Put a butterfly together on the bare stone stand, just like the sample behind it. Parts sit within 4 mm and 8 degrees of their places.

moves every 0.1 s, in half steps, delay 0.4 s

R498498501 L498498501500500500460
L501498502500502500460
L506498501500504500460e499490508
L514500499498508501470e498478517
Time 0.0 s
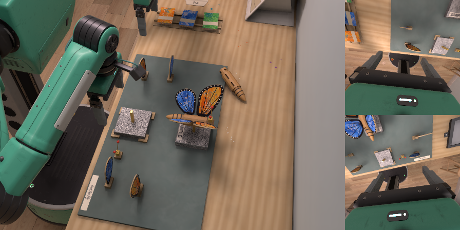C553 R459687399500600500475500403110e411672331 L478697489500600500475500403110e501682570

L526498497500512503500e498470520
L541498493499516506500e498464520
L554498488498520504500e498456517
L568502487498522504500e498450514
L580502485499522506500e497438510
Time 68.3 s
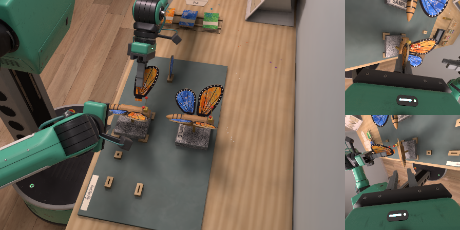C553 R455701398512570570484571431026e363671324 L472719441486579440484439423003e500693563

L498498504
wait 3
L498502501
L499504498
L499506496
L498506494
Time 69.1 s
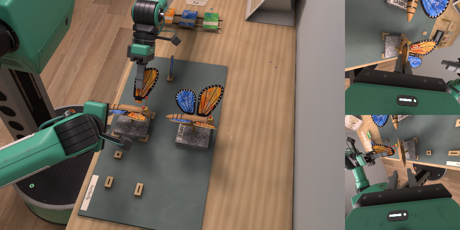C553 R455701398512570570484571431026e363671324 L472719440487579440485438423003e500694562

L496504495
L498502497499502498500
hold
hold
hold
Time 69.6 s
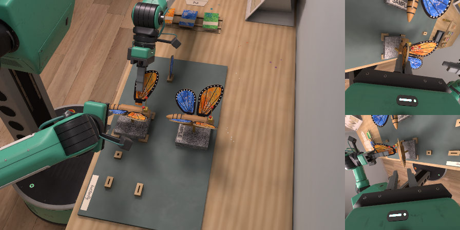C553 R455701398512570570484571431026e363671324 L472721439487579440485438423003e500695561

hold
hold
L497498500
L497496500e505492496
hold
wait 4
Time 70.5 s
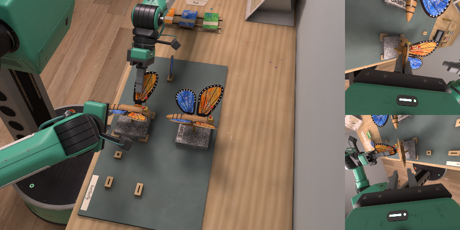C553 R455701398512570570484571431026e363672324 L472721438487579440484438423003e500695560

L498500501
L497500500
L497502500
L497504500
L497504500
L497502500
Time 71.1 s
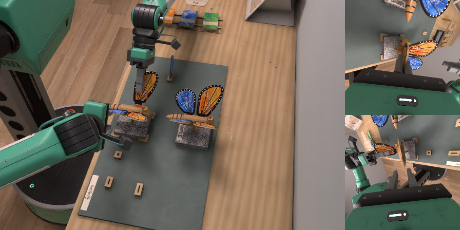C553 R455701398512570570484571431026e364672324 L472721438487579440484438423003e501694560

hold
L498500501
hold
hold
hold
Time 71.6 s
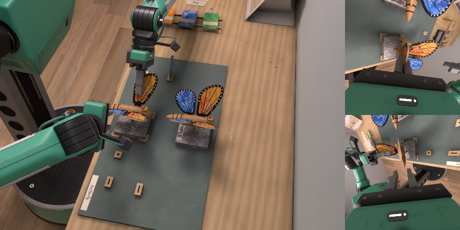C553 R455701398512570570484571431026e364672324 L471722437487579440484438423003e500695559

L498500501
L497504500
L498504497
L499504498
L497504500
L498504501
L498502501
hold
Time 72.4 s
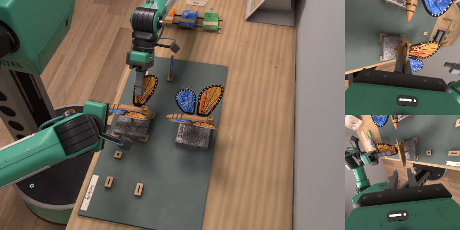C553 R455701398512570570484571431026e364672324 L471723437487579440484438423003e500696559

hold
hold
hold
L497502500500500500524
L497500500
hold
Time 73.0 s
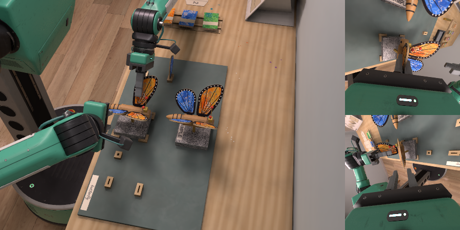C553 R455701398512570570484571431026e364672324 L471724436487578439484438423003e500696558

L498496504
L499492508
L500488513
L501480517
L503474520
L504468525
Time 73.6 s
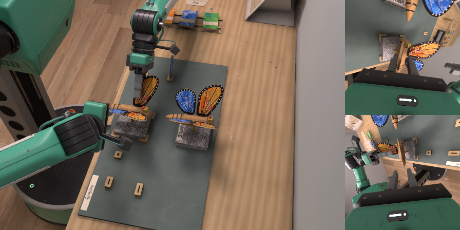C553 R455701398512570570484571431026e364672324 L471724436487578439484438423027e500696558

L504466528
L504466528
L501468524
L501476520
L500484513
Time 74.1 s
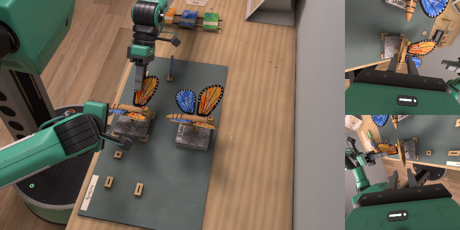C553 R455701398512570570484571431026e364672324 L472718440487578439484438423027e500693562

L501490507
hold
hold
hold
L498498504502502499507
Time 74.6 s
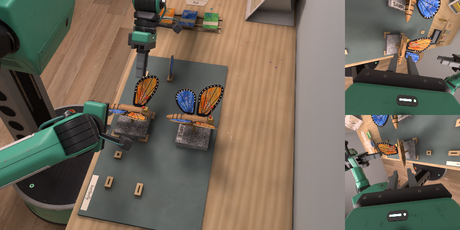C553 R455701398512570570484571431026e364672324 L473712445487578439484438423027e500690567

L499496508503506498500
L500494513503512495500
L502492516504516492500
L506492521505522491500
L508494527506528488500
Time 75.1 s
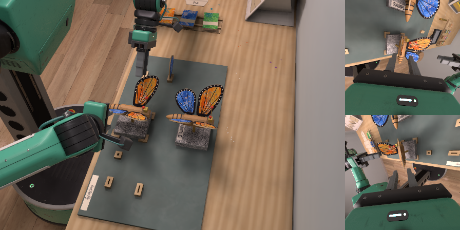C553 R455701398512570570484571431026e364672324 L473711446486579440483439423034e500689567

L510498533507532487500e498480514
L513498536509532485500
L516498536509532485500
L517502535507534487500
L517500535507534487500
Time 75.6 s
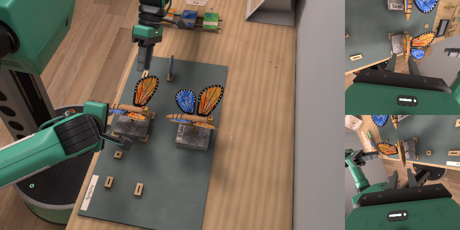C553 R455701398512570570484571431026e364672324 L475710451482583447463444426034e500686569

L517500538509532485500
L517502538509532485500
L517506535509532485500
L519508534509532485500
L520508532509532485500
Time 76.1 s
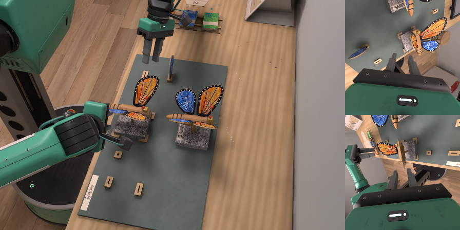C553 R455701398512570570484571431026e363671324 L480710460479589459435456438034e500682572

L520510532509532485500
L518510532509532485500
L517512535509532485500
L517514535508532484500
L516518533506532485500
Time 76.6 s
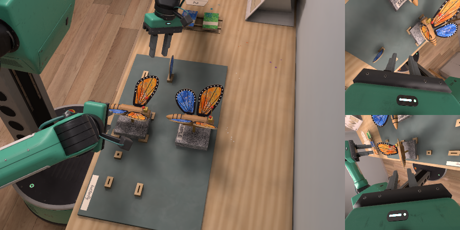C553 R455701398512570570484571431026e363671324 L486712468481594472414470458034e500679575

L515520529507534487500
L514524524509534485500
L513526520509532485500e502494499
L511526514509530485500
L509522511507526487500
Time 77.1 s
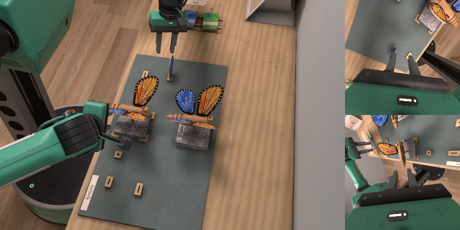C553 R455701398512570570484571431026e363671324 L491716476487598483402485485034e499678577

L505520509505522491500
L501518507504516492500
L500512503502510496500
L498506501500506497500
L500502503
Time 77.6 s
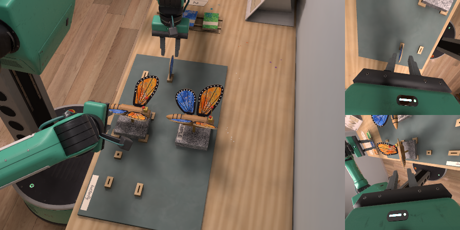C553 R455701398512570570484571431026e363672324 L494723480497600493401498512034e499678577

hold
hold
L498500501
hold
hold
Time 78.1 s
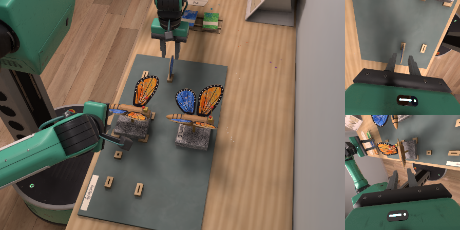C553 R455701398512570570484571431026e363672324 L495726481499600494402500519034e499679576

L498502501500500500483
L498510501
L497522500
L497532500
L498534501
L498534501
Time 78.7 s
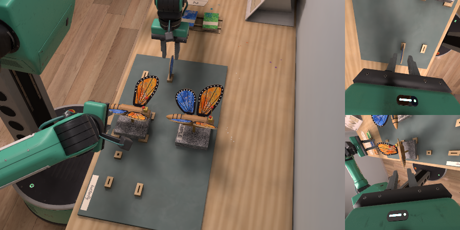C553 R455701398512570570484571431026e363672324 L495727480499600494402500519020e499679576

L497534500
L496532498
L496526498
L497516500
L499506498
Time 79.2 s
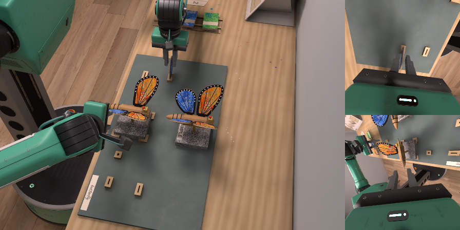C553 R455701398512570570484571431026e363672324 L494735480499600494402500519017e499683576

hold
hold
hold
L498498504500500500484
hold
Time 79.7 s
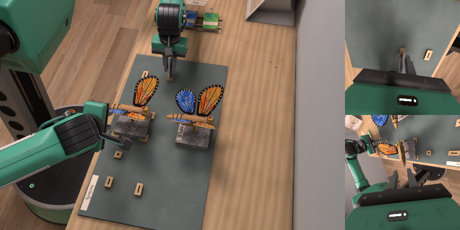C553 R455701398512570570484571431026e363672324 L494740479499600494402500519017e498687575

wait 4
L500498503
L501496502
L501490502
L500486500
L498482501
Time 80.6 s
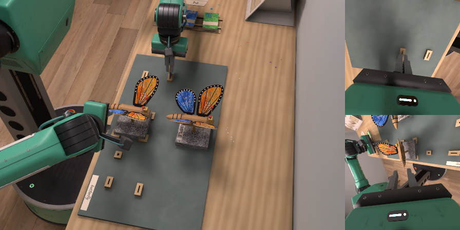C553 R455701398512570570484571431026e363672324 L494740479499600494402500519003e498687575

L500478503
L497472502
L494470502
L488468501498496501500e503480500
L486466498498492504500
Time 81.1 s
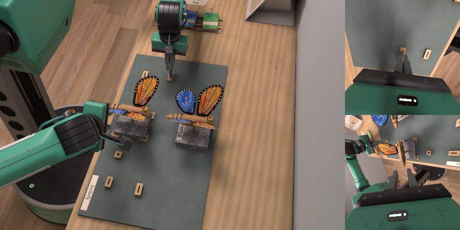C553 R455701398512570570484571431026e363672324 L494738479499600495402500519003e499686575

L482466494496486508500
L480470491495480509500
L477472487493474511500
L473474485493470513500
L472474481491468515500
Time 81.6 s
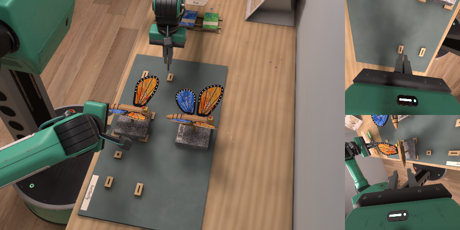C553 R455701398512570570484571431026e363672324 L492730479498600493401499515003e499681575

L473476478490468516500
L470478478490468516500
L470480478492468516500
L471480477492468516500
L471482477490468516500
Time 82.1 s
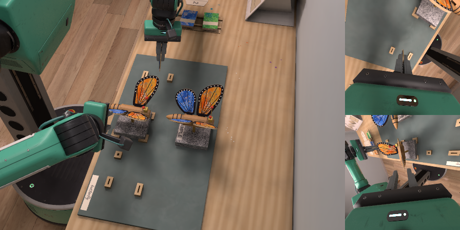C553 R455701398512570570484571431026e363672324 L486723474489598485401487490003e500681574

L471488477490468516500
L473490475491466515500
L472490474491466515500
L473490473491468515500
L475490471491468515500e501508494
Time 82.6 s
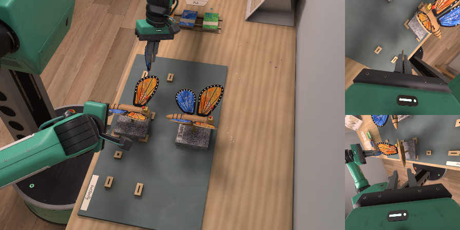C553 R455701398512570570484571431026e363672324 L478718467481594473412471463003e500683573

L475492471490468516500
L476494470490468516500
L476496470491468515500
L478496469491468515500
L480500468491468515500
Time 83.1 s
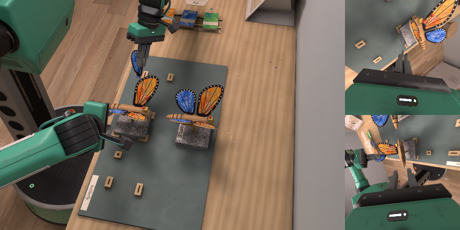C553 R455701398512570570484571431026e363672324 L471716460478589460432457441003e500686571

L482502468491468515500
L485504468491468515500
L488508472490470513500
L492510473492476512500
L495510478493482508500
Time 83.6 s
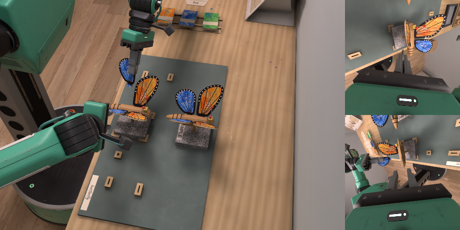C553 R455701398512570570484571431026e363671324 L466715451480582447459444428003e500691568

L500508484497486505500
L500506490
L499506493
L499504496
L500502500500498500500
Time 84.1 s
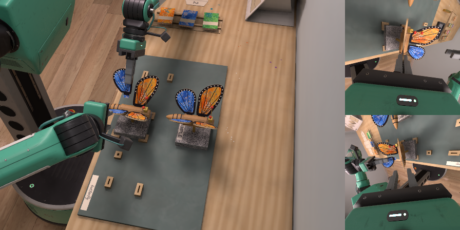C553 R455701398512570570484571431026e363671324 L463718444484577438481436425003e499698564

hold
hold
hold
L498498501
hold
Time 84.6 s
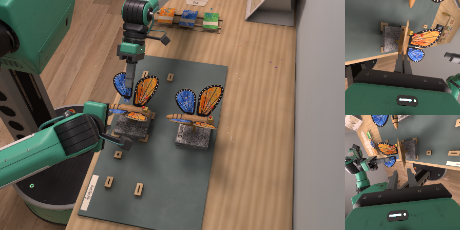C553 R455701398512570570484571431026e363671324 L464720442486577437485436425003e498700562

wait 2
L497502500
L496504498
L498504497
L498502497
L498504497
L498504497
hold
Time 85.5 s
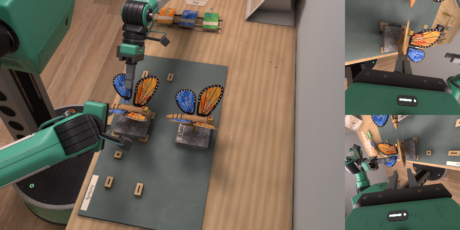C553 R455701398512570570484571431026e363671324 L463720441486577437485436425003e498700561

hold
L498498501
hold
hold
hold
L500500503
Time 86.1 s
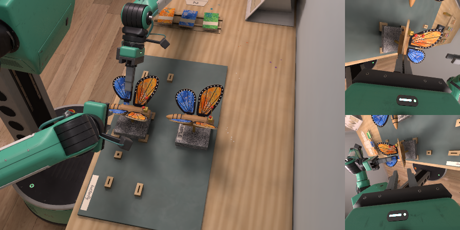C553 R455701398512570570484571431026e363671324 L463721440486577437485436425003e498701560

L501500504
L500500503
L499500498e502496499
L498502497
L496502498
L497502500
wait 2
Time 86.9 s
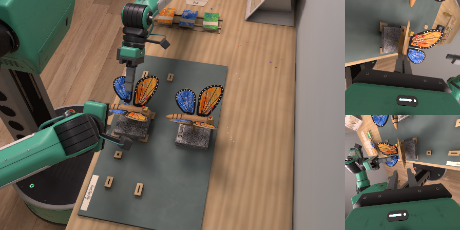C553 R455701398512570570484571431026e363671324 L464722440486577437485436425003e498701560

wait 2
L498502501
L498504501
L497504500
L497504500
L499504498
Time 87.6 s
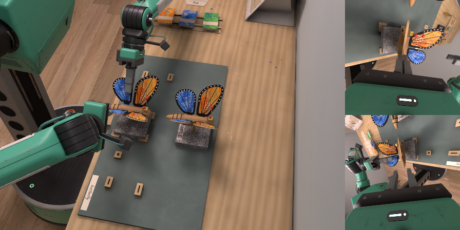C553 R455701398512570570484571431026e363671324 L463722439486577437485436425003e498701560

L500504500
L498502501
L497504500
hold
hold
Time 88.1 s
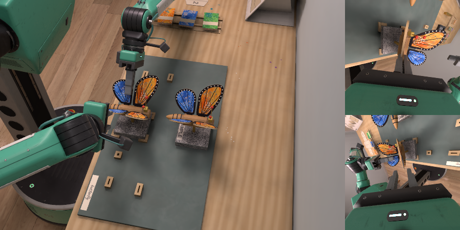C553 R455701398512570570484571431026e363671324 L463724438486576437485435425003e498702559

hold
L498502501500500500524
L498500501
L500496503
L498494504
L498494507
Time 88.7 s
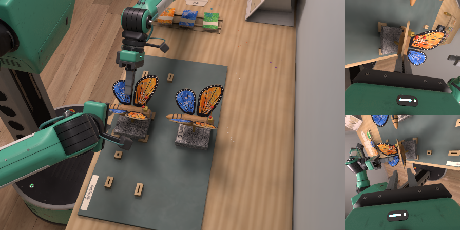C553 R455701398512570570485571431026e364671324 L463724438486576437485435425003e498702559

L499490508
L503484513
L505476519
L505468526
L505462532
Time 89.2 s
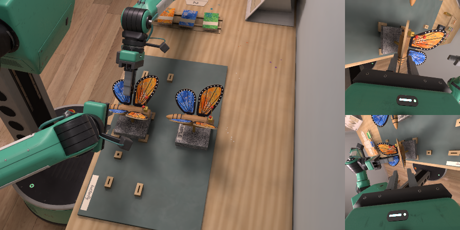C553 R455701398512570570484571431026e363671324 L463724438486576437485435425027e498702559

L504458538
L504456538
L504456540
L504456540
L504460538
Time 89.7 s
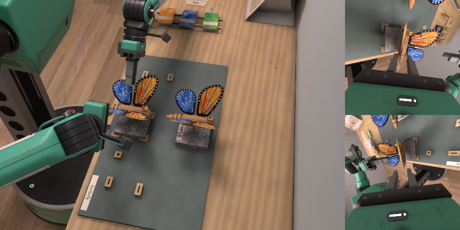C553 R455701398512570570484571431026e363671324 L465717444486576437485435425027e498698564

L506462536e496470534
L503462536
L500464536
L499470531
L500476526
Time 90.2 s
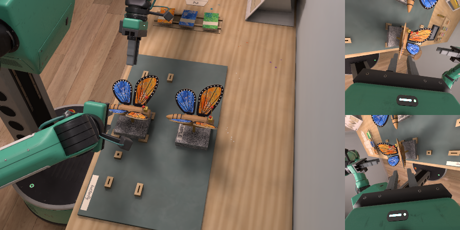C553 R455701398512570570484571431026e363671324 L466706454486576437485435425027e498691574

L499484518
L499488511
L499494506
hold
hold
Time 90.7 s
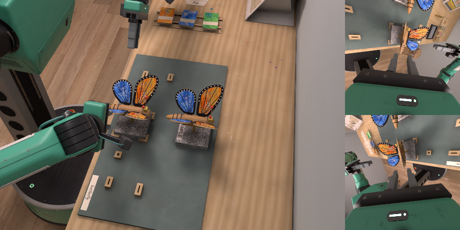C553 R455701398512570570484571431026e363672324 L467697462486576437485435425027e496685582

hold
hold
hold
hold
hold
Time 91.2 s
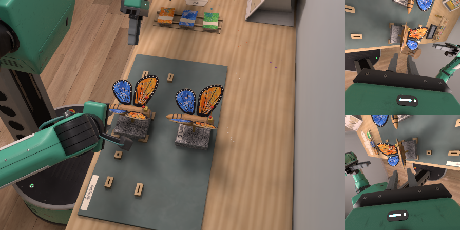C553 R455701398512570570484571431026e363672324 L468696463486576437485435425027e496684583

hold
hold
hold
hold
hold
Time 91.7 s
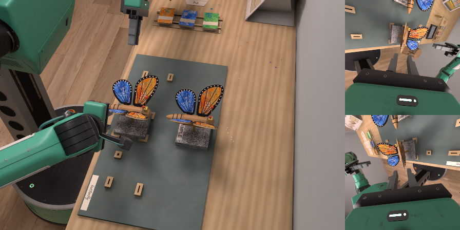C553 R455701398512570570484571431026e363672324 L468696463486576437485435425027e496685583

done
